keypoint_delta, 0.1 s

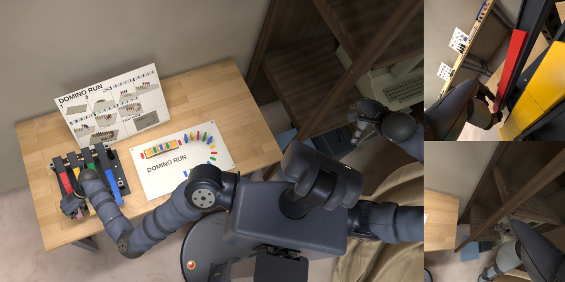R 513 884 446, 0 100 0, 19 0 98, 96, tips 15 -12 123, 21 106 124, 4 106 125, -13 107 122, -28 104 102. L -412 1414 269, 12 96 -27, 92 0 39, 10, tips 15 -29 124, 15 -63 126, 6 -44 71, -10 -40 63, -21 -39 57. Base. Camera 1470, 8 92 39, 100 -9 0

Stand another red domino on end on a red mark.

R501500500t500500500 L501497499491499496509499504t501490497i502513496m500500498r500500498l501500498
